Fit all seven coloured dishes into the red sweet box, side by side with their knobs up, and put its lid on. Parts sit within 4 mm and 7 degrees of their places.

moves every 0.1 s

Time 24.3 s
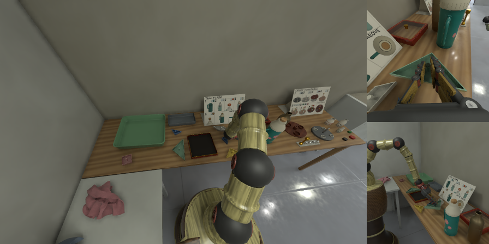C548 R630717413572556541549500413014e567583342

R449495492
R449498491500502500500
R448499491500502500500
R448498492500502500500
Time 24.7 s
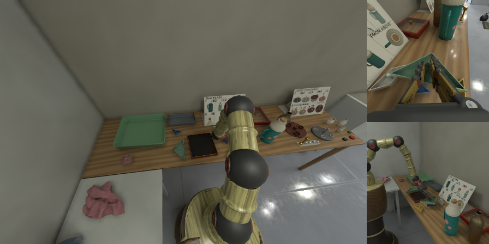C548 R608716409573556539547500412014e552580343

R448498491500502500500
R448498491500502500500
R448499491500502500500
R448499491500502500500
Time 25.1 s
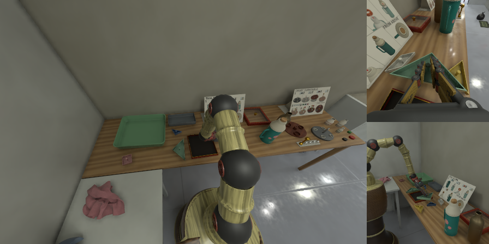C548 R586716406575556537544500410014e537579343

R448499491500502500500
R448499491500502500500
R448499491500502500500
R448498492500502500500
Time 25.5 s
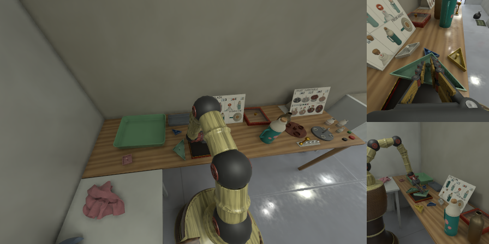C548 R563716403576555535541500409014e521580341

R449498492
R449499492500502501500
R449500492500502501500
R450501493
